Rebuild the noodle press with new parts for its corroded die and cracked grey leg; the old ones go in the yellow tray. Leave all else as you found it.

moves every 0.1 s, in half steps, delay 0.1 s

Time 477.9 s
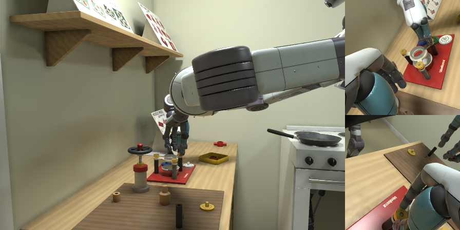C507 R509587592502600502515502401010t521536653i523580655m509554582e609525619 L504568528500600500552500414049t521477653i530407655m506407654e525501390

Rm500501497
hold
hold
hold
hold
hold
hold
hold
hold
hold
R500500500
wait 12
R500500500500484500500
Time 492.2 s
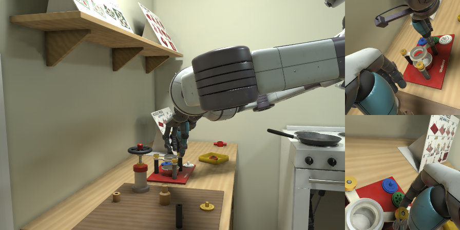C507 R509588592500600500471500596009t522538653i523580654m508554589e618526624 L504569528500600500552500414049t521477653i530407655m506407654e525501390

R500498500500436500500m500500496
R501500502498418501500t502513497m500500496e565466548
R501500502498408501500m500500496e571460551
R501500502498404501500e570462545
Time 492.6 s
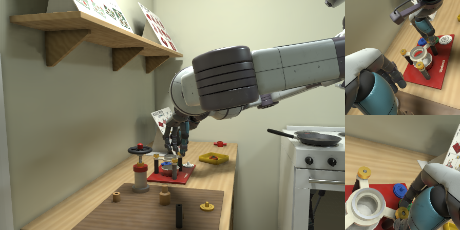C507 R509588592501600501429500570009t521537653i523580654m509554584e629520633 L504568528500600500552500414049t521477653i530407655m506407654e525501390

R500500500496406502500m500500496e561466536
R500500500496410502500e546460528
R500502500496418502500e527456522
R501500502496428500500m500502499e513460516
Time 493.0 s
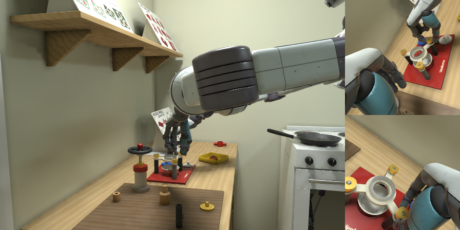C507 R509588592501600502402501518009t522538653i523580654m509554580e637514638 L504568528500600500552500414049t521477653i530407655m506407654e525501390

R500500500496436500500e502474508
R498500501496440500500e496484502
R499500503496440500500e490494498
R498500505498440501500t499510497i501492498e484504495
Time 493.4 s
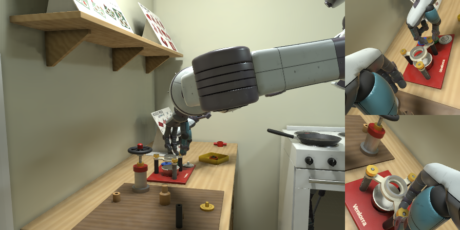C507 R509588591501600501406501465003t524542652i524575653m509556579e637507639 L504568528500600500552500414049t521477653i530407655m506407654e525501390

R497500504498440501500e478514489
R496500505497436499500i501492498e467510483
R496500505497432499500e455512478
R496500505497424499500t498510497i501491498e442518469
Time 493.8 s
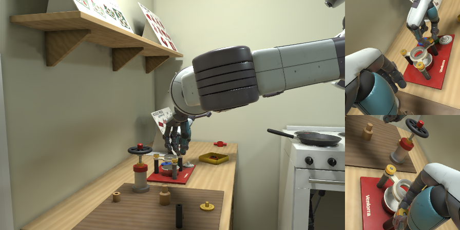C507 R510588592500600500432500427002t525543652i524575653m509556579e631510637 L504568528500600500552500414049t521477653i530407655m506407654e525501390

R495500503499414498500e425518460
R495500503499406498500e409512450
R494500501499404498500e400506441
R493500499501404497500e399498435
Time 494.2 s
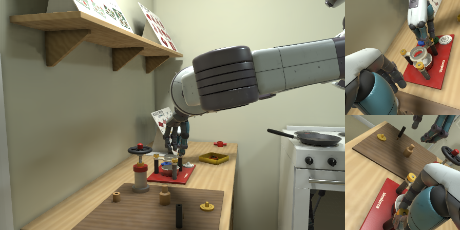C507 R510588592499600499489499401002t525543652i524575654m509556579e614513627 L505569528500600500552500414049t521477653i530407655m506407654e525501391

R495500498502404499500t497510497i502489497e399490430
R494500496502418499500
R494498496503440496500
R495498496503464496500
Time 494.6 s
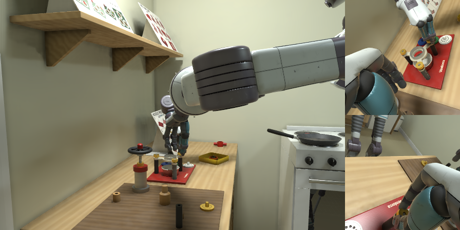C507 R510588593499600499549499413002t525543652i524575654m509556579e599511616 L504568528500600500552500414049t521477653i530407655m506407654e525501391

R495494494502484499500
R495492494502494499500
hold
hold
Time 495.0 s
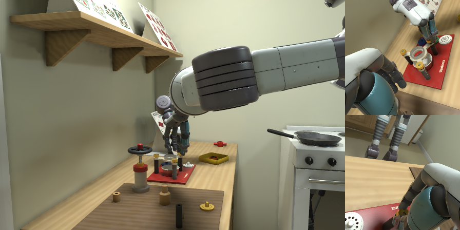C507 R510588593500600499559500419002t525543652i524575654m509556579e597511614 L504568528500600500552500414049t521477653i530407655m506407654e525501390

hold
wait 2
R495498494
R495502494t498508498i501492498
Rt499503499i500497499
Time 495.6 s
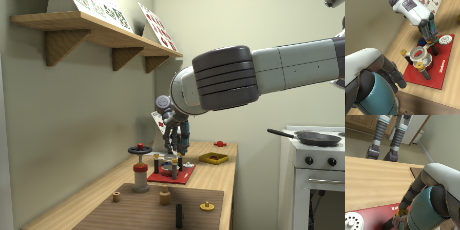C507 R510588593500600500559500419002t525543652i525575654m509556579e596511614 L504568528500600500552500414049t521477653i530407655m506407654e525501390

Rt500499500i500501500
hold
Rt499499500i500501500
Ri500501500
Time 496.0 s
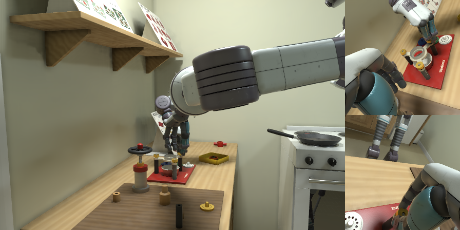C507 R509588592500600500559500419005t527541653i524577654m509556579e596511614 L504569528500600500552500414049t521477653i530407655m506407654e525501390

Rt497497500i499502500
Rt496491500i499507500m500499504
Rt494489500i498509500m500500507
Rt493488500i499506500m500500507
